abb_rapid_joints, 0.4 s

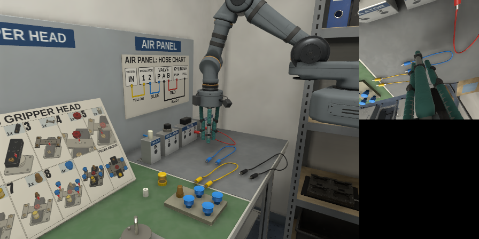R joints -19 -2 45 119 -5 18 -21, 513 168 76, 1 0 -100, 62 -78 1, 33. Torso joints 880. Base. Camera -39 897 394, 68 -69 -26, -71 -70 0
MoveAbsJ [-19.1,-2.1,44.9,119.5,-5.4,17.6,-20.8], vmax, fine, tool0;
g_MoveTo 33.0;
Set_torso [880.0];
Set_base [0.0,0.0,0.0];

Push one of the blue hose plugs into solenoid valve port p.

MoveAbsJ [-21.7,-6.0,45.0,120.2,-3.7,17.2,-26.5], vmax, fine, tool0;
